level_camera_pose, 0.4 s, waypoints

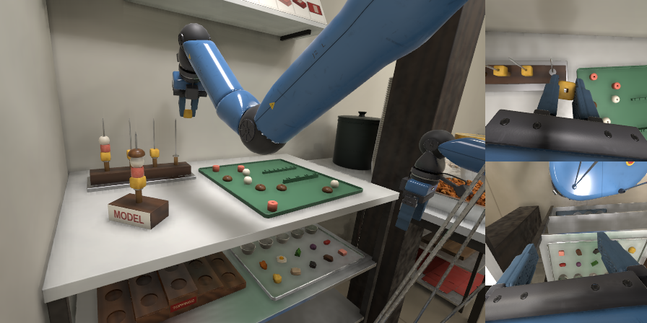R 497 312 636, -5 100 6, -78 0 -62, 94. L -170 58 788, -19 82 54, 94 -1 35, 25. Camera 1129, 2 26 97, 100 -6 0
R624578409495600506422500438094 L457514447481582554594499535025

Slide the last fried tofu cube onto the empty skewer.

L446513455475582551590500544020
